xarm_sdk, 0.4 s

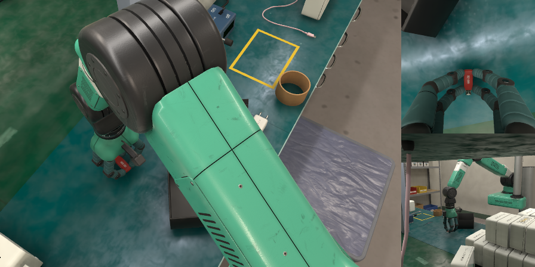R 245 497 36, 0 1 -100, -97 23 0, 13, tips 18 -14 146, 18 16 146, -18 15 146, -18 -14 146. Camera 10 186 765, 46 23 -86, 51 -86 4
arm.set_servo_cartesian([245.0, 496.7, 36.0, -179.8, 0.4, -103.1])
arm.set_gripper_position(88)
arm.move_thumb(18.5, -13.5, 146.2)
arm.move_index(18.4, 15.5, 146.4)
arm.move_middle(-18.4, 14.7, 146.2)
arm.move_ring(-18.4, -14.4, 146.0)

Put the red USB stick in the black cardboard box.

arm.set_servo_cartesian([239.1, 487.0, 68.8, -179.8, 0.4, -96.3])
arm.set_gripper_position(0)
arm.move_thumb(18.3, -4.0, 142.3)
arm.move_index(18.4, 1.6, 141.2)
arm.move_middle(-18.4, 2.5, 141.2)
arm.move_ring(-18.4, -2.3, 141.1)
